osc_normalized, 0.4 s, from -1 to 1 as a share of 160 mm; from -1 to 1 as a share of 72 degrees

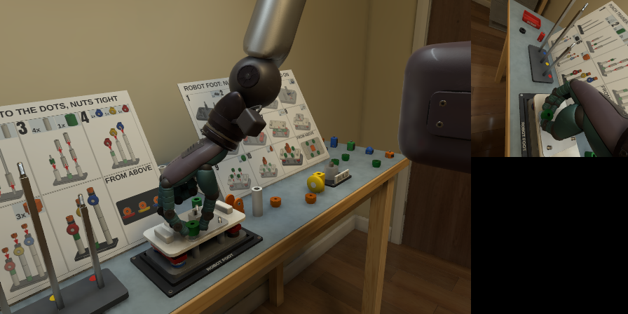R 428 163 77, -2 1 -100, 55 83 -1, 14, tips 14 31 124, 24 59 124, 6 61 124, -10 43 56, -22 42 51. Base. Camera 51 399 329, 71 -63 -31, -68 -74 -6

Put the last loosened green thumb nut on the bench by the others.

[0.005, -0.003, 0.008, 0.001, -0.007, 0.583, 1.00, 0.007, 0.009, -0.003, 0.000, 0.000, 0.000, 0.000, -0.004, -0.006, 0.000, 0.000, 0.000, 0.000, 0.000, 0.000, 0.001, 0.001, 0.001]
